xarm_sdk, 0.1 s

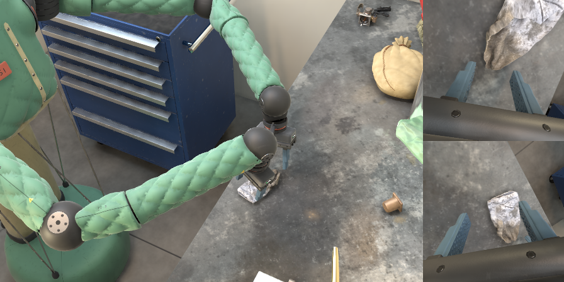R 888 63 109, -18 7 -98, -91 37 19, 70. L 898 220 42, 14 -24 -96, -99 -3 -14, 50. Camera 1302 -731 1310, -37 56 -75, 87 48 -7
right.set_servo_cartesian([887.9, 62.8, 109.2, 168.8, -0.3, -111.9])
right.set_gripper_position(543)
left.set_servo_cartesian([898.2, 219.7, 41.9, -171.9, -14.2, -90.0])
left.set_gripper_position(390)

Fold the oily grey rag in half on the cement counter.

right.set_servo_cartesian([887.7, 62.7, 109.4, 168.8, -0.3, -111.8])
left.set_servo_cartesian([899.4, 219.4, 40.3, -171.9, -14.2, -90.0])
